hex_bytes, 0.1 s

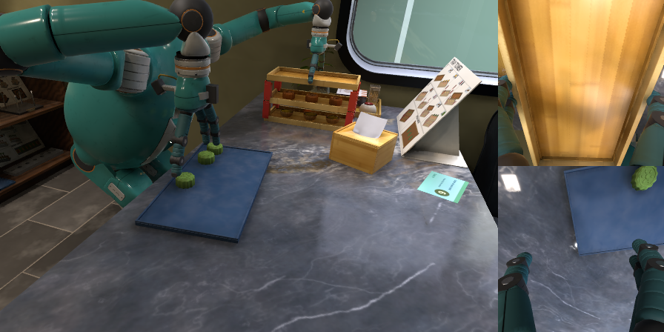R -91 285 606, 0 100 0, 32 0 95, 126, tips 0 -75 146, 12 74 147, -12 74 147. L 261 297 1335, 0 100 0, -33 0 -94, 126, tips 0 89 137, 12 -86 139, -12 -86 139. Base. Camera 472, 2 46 89, 100 -4 0

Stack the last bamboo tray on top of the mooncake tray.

8008008008008008000008008008008008008008008008007F87F680F800800800000800800800800800800800800800800800800
